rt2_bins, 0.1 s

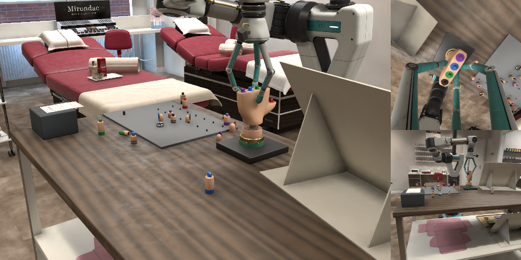R 427 28 1008, 0 -1 -100, -6 -100 1, 25, tips 0 -30 198, 10 9 197, -11 8 196. Base. Camera 1196 757 1285, -59 -74 -33, -78 63 -2

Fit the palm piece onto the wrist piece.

0 128 128 126 128 128 128 241 128 128 128 128 128 128 128 128 128 128 128 128
